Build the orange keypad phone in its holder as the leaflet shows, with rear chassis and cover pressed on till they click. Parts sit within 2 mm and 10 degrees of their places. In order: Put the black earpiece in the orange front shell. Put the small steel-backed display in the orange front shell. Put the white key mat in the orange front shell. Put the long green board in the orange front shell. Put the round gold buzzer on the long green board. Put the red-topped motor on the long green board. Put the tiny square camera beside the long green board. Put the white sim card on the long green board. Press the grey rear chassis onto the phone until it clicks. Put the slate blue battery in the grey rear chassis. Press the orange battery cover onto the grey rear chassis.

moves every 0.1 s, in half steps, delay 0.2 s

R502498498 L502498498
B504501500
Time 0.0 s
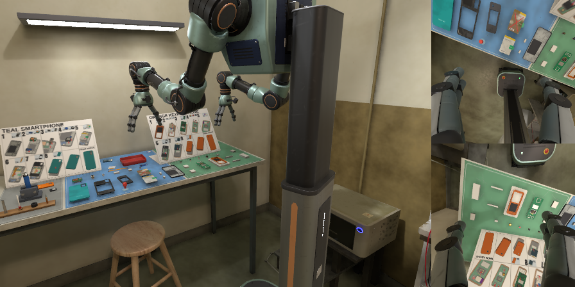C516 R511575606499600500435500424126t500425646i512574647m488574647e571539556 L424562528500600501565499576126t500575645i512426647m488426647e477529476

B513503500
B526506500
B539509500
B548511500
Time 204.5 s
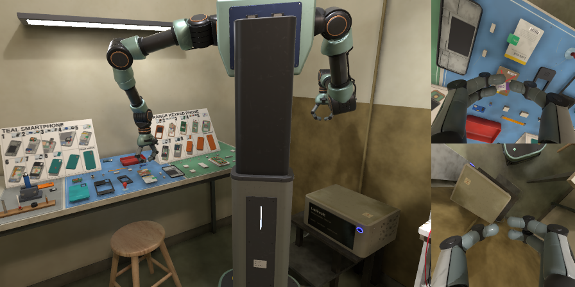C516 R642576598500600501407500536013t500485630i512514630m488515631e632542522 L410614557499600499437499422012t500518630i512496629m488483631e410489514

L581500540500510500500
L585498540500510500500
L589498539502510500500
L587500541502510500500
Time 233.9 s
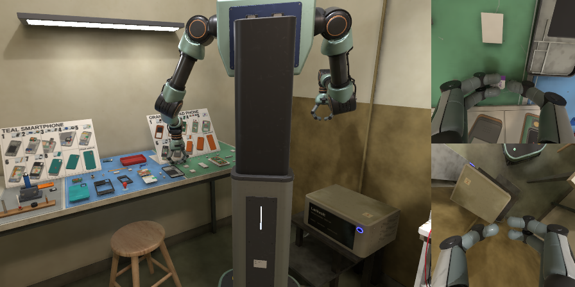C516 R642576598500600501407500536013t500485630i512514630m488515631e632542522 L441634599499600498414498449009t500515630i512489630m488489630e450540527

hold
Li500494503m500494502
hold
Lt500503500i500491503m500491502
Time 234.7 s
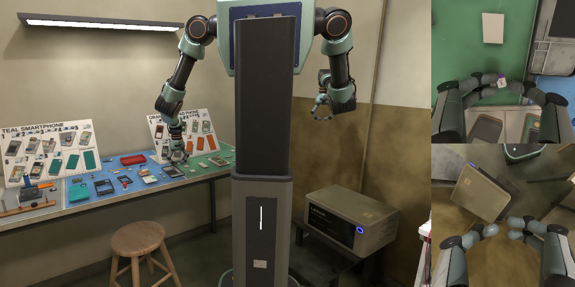C516 R642576598500600501407500536013t500485630i512514630m488515631e632542522 L442634599499600499414499449018t500517630i512483631m488482631e450540527

L502500500m500501500
Li500500501m500503499
Li500501500m500504499
L502498498
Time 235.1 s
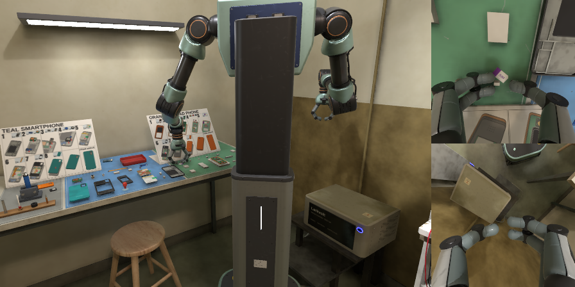C516 R642576598500600501407500536013t500485630i512514630m488515631e632542522 L443634600499600499414498449021t500518630i512479631m488480631e451540528

Li500502500
Li500503500
Li500503500
Li500503500
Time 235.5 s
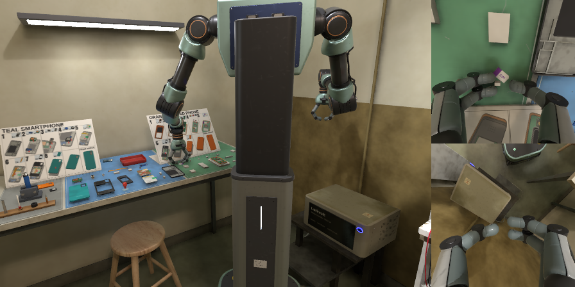C516 R642576598500600501407500536013t500485630i512514630m488515631e632542522 L443634600499600498414498449019t500518630i512480631m488484631e451540528

Li500503499
hold
hold
hold
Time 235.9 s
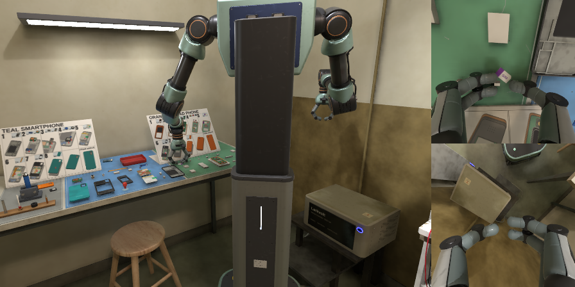C516 R642576598500600501407500536013t500485630i512514630m488515631e632542522 L443634600499600498414498449017t500518630i512484631m488484630e451540528

Li500499500
L500496498t500505500i500494500m500495500
L500490498
L500486498
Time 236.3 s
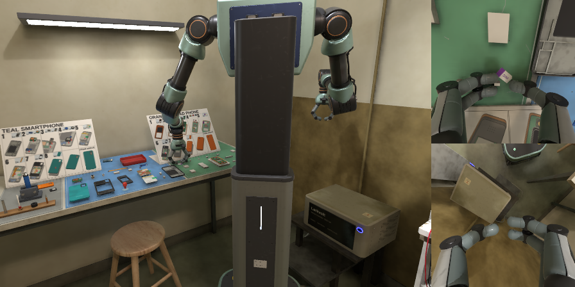C516 R642576598500600501407500536013t500485630i512514630m488515631e632542522 L443634600499600498414498449017t500518630i512484631m488484630e451540528

L500484498
L499486496500508500500
L501490492500522500500
L502492490502532500500
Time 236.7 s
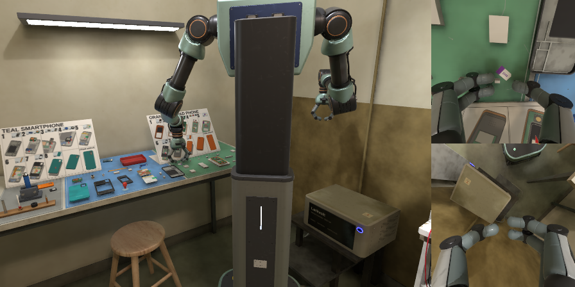C516 R642576598500600501407500536013t500485630i512514630m488515631e632542522 L443631600499600499414498449027t500522630i512479631m488479631e450540527

L504494487502536500500
L504496489502538500500
L505498491502536500500
L503498493500536500500
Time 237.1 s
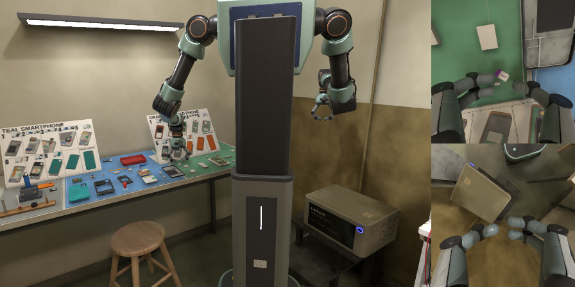C516 R642576598500600501407500536013t500485630i512514630m488515631e632542522 L443630598499600500405499470027t500523630i512479631m488479631e448539524

L503498493500538500500
L503498493500534500500
L503500491500530500500
L501500494500524500500
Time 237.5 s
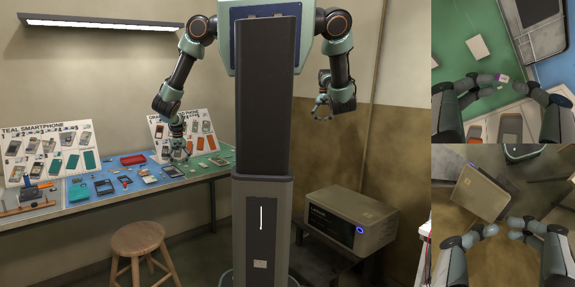C516 R642576598500600501407500536013t500485630i512514630m488515631e632542522 L444630598499600500400499496027t500523630i512479631m488479631e448539523

L501500494500518500500
L501498496500512500500
hold
L500498498
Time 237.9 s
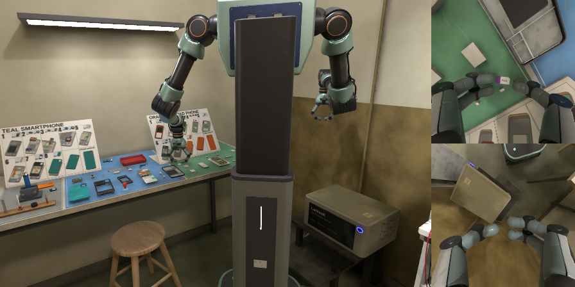C516 R642576598500600501407500536013t500485630i512514630m488515631e632542522 L445630597499600500401499511027t500523630i512479631m488479631e448539522

hold
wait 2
L502502498
L502508498500502500500
L502510498
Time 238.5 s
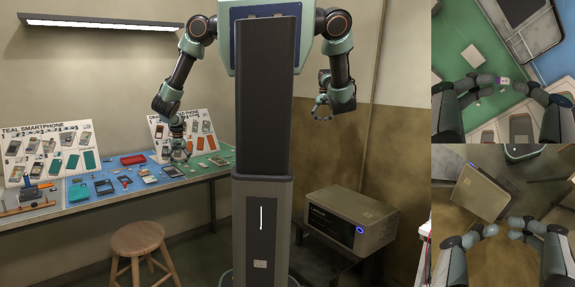C516 R642576598500600501407500536013t500485630i512514630m488515631e632542522 L445630597499600500401499513027t500523630i512479631m488479631e448539522

L500510498
L500510498502502500500
L498508498
L498504498
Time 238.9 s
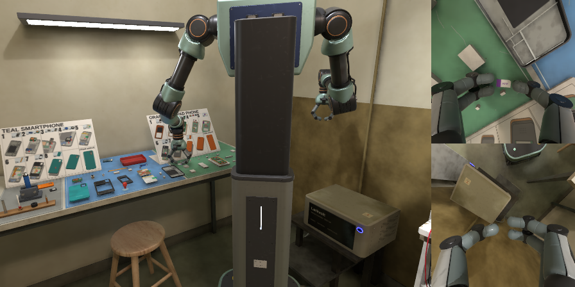C516 R642576598500600501407500536013t500485630i512514630m488515631e632542522 L445633597499600500401499514027t500523630i512479631m488479631e449540523

L500500498
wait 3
L500500500
hold
Li500501500
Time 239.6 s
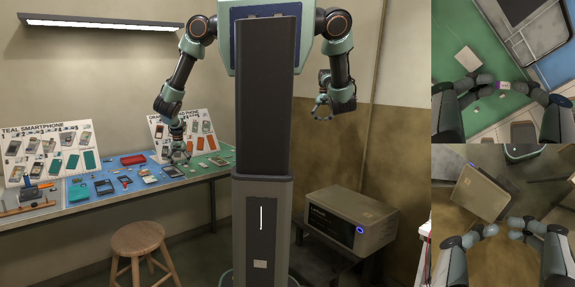C516 R642576598500600501407500536013t500485630i512514630m488515631e632542522 L445634597499600501401499515027t500523630i512479630m488479631e449540523

hold
Lt500499500
hold
Li500500501
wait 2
Lt500495500i500505500m500505500
hold
Li500505500m500505500
L500500498t500497500i500505500m500505500
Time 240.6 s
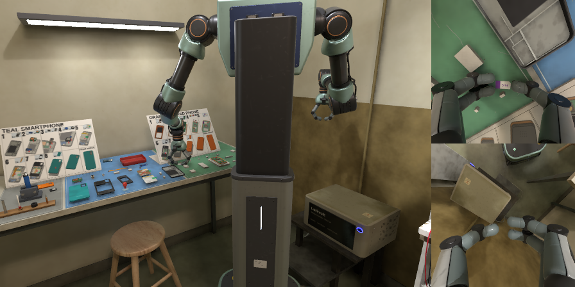C516 R642576598500600501407500536013t500485630i512514630m488515631e632542522 L445634597499600501401499515022t500520629i512481630m488481630e450540523

Lt500502500i500505500m500501500
L500502498i500505500
Li500505500m500500499
Li500505500
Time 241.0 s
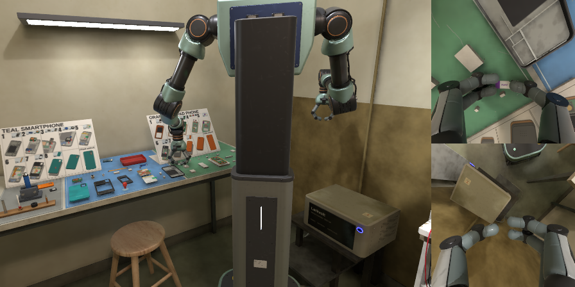C516 R642576598500600501407500536013t500485630i512514630m488515631e632542522 L445634597499600501401499515017t500519630i512487630m488483631e450540523

Li500505500
L498498498i500505500
L498494498i500504500
L497490496t500497500i500499500m500501500
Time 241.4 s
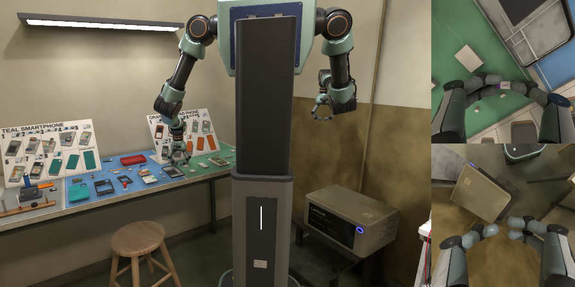C516 R643576598500600501407500536013t500485630i512514630m488515631e632542522 L445634597499600501401499515015t500519629i512492630m488483630e450540523

L499488496t500496499i500499500m500502500
L499486496t500497500i500500501m500500501
L500488498t500494500i500503500m500504500
L500490498i500503500m500505500
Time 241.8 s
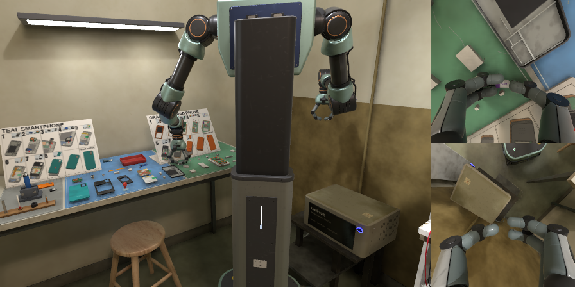C516 R642576598500600501407500536013t500485630i512514630m488515631e632542522 L445632597499600501401499515012t500517629i512493630m488484630e449540522

Lt500495500
Lt500496500m500505500
Lt500496500m500505500
Lt500496500m500505500
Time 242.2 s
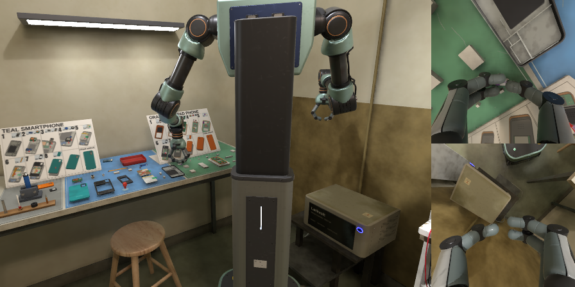C516 R642576598500600501407500536013t500485630i512514630m488515631e632542522 L445631597499600501401499515003t500512629i512496630m488488630e448539522

Lt500506500i500489500m500495500
L502500498t500514500i500485500m500487500
L502502498i500485500
L502504500
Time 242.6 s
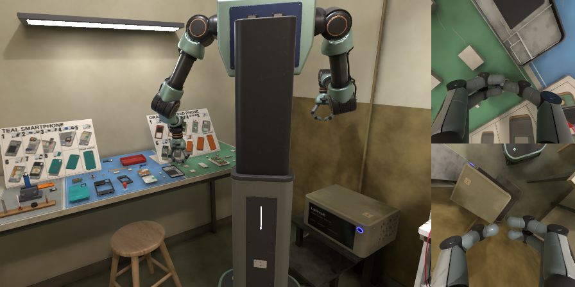C516 R642576598500600501407500536013t500485630i512514630m488515631e632542522 L445631597499600501401499515000t500509629i512494630m488491630e448539522

L504502499
Li500498500
hold
hold
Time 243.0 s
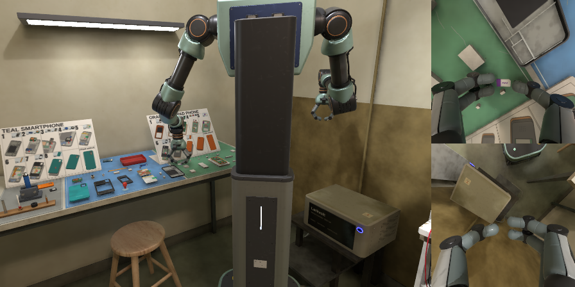C516 R642576598500600501407500536013t500485630i512514630m488515631e632542522 L445632597499600501401499515026t500522629i512480630m488479631e448540522

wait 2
L498502498498496500500
L498506498498492500500
L500508498
L500508498
L500506500
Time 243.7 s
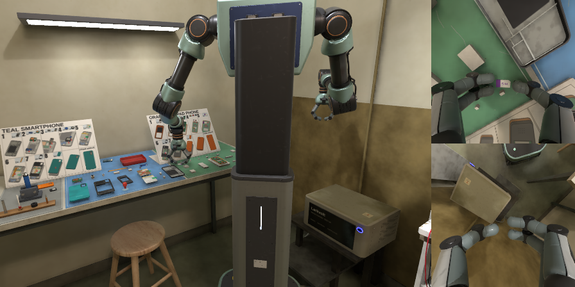C516 R642576598500600501407500536013t500485630i512514630m488515631e632542522 L445633596499600500401499512027t500523629i512479630m488479631e449540523

L500504498
L500504498
hold
Lm500500501
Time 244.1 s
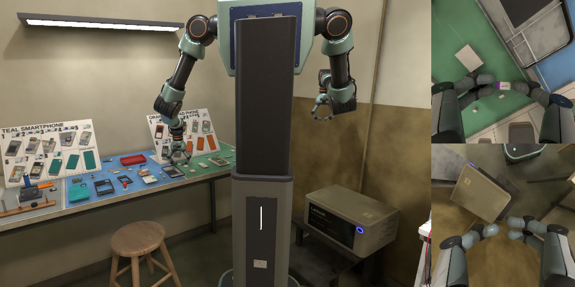C516 R642576598500600501407500536013t500485630i512514630m488515631e632542522 L445634596499600500401499512027t500523629i512479630m488479630e450540523

Li500499501
Lt500499501
hold
Lt500496501i500503501m500504501
Lt500495500i500504500
Li500505500m500505500
Lt500501500i500501500m500501500
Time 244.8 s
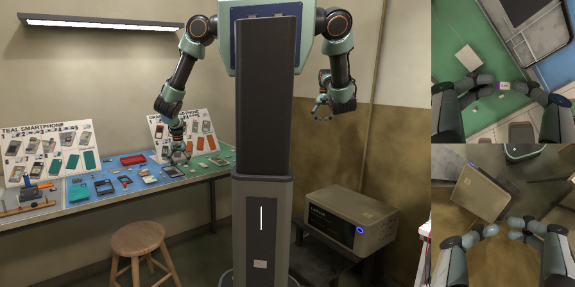C516 R643576598500600501407500536013t500485630i512514630m488515631e632542522 L445634597499600500401499512026t500522629i512479630m488479630e450540523

Lt500500499i500501499m500502499
Lt500498499i500501499m500503499
hold
Li500501500
Li500501500
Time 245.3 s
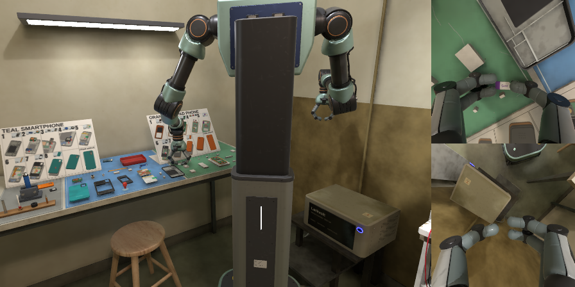C516 R643576598500600501407500536013t500485630i512514630m488515631e632542522 L445634597499600500401499512019t500519628i512483630m488482630e450540523

Li500501500
Li500501500
L500502498500498502500
L504502497500494502500
L512502496498490500500
L520502497498486498500
L528500498500486500500
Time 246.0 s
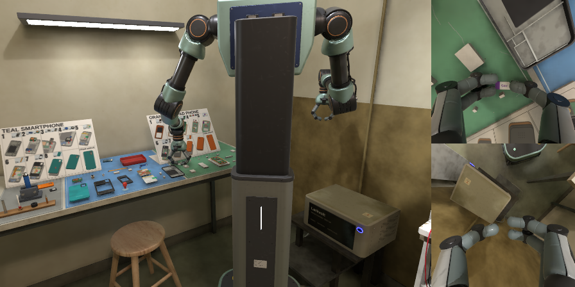C516 R643576598500600501407500536013t500485630i512514630m488515631e632542522 L445634597498600500401498511018t500518629i512484629m488482630e450540523

L532502497500488500500
L530502495500490500500
L530502497
L528502498
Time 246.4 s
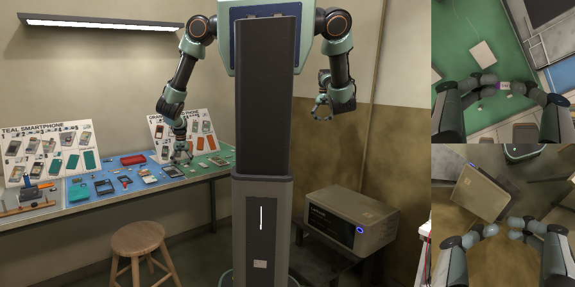C516 R642576598500600501407500536013t500485630i512514630m488515631e632542522 L449634597498600500400498501018t500519629i512485629m488483630e452542523

L529502502500502498500
L527502502500508498500
L525502502500516500500
L522502501500526500500
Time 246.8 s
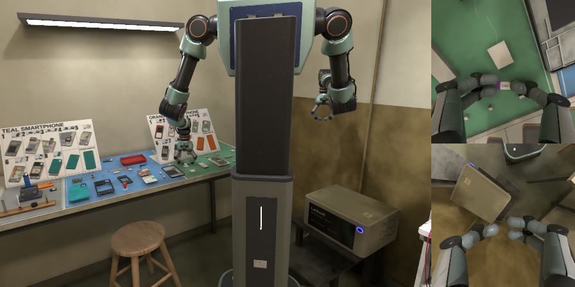C516 R642576598500600501407500536013t500485630i512514630m488515631e632542522 L454634597498600500400498499018t500519629i512485629m488483630e455543522

L514500500500532500500
L508500499500538498500
L502502498500540500500
L500502498500540500500
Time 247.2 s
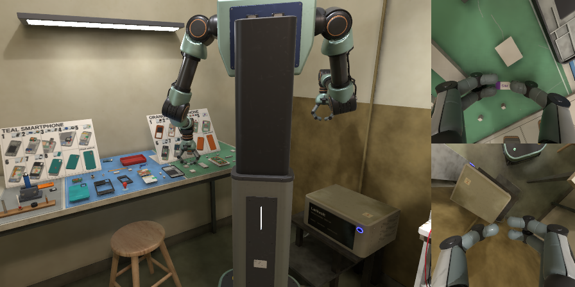C516 R642576598500600501407500536013t500485630i512514630m488515631e632542522 L458634598498600500401498512018t500519629i512485629m488483630e458544523

L500502498500540500500
L500502498498540500500
L500502498498540500500
L500502498500540500500
